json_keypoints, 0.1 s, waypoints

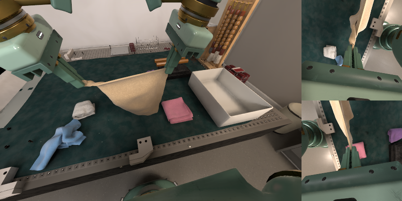R 422 -129 1123, 14 22 -97, 99 1 15, 3. L 414 118 1125, 15 -21 -97, -99 -7 -14, 3. Base. Camera 175 -17 1290, 63 -15 -76, -22 -97 0
{"right": {"points": [404.8, -155.7, 1238.9, 410.4, -129.3, 1121.4, 432.8, -129.1, 1124.7]}, "left": {"points": [395.8, 143.1, 1241.1, 403.0, 117.0, 1123.7, 425.4, 118.7, 1126.9]}, "base": [0.0, 0.0, 0.000]}

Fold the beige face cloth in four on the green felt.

{"right": {"points": [406.3, -156.3, 1239.3, 413.1, -129.4, 1122.1, 433.3, -129.3, 1125.1]}, "left": {"points": [400.8, 139.1, 1242.0, 407.8, 111.5, 1125.0, 427.0, 117.0, 1126.5]}, "base": [0.0, 0.6, 0.000]}
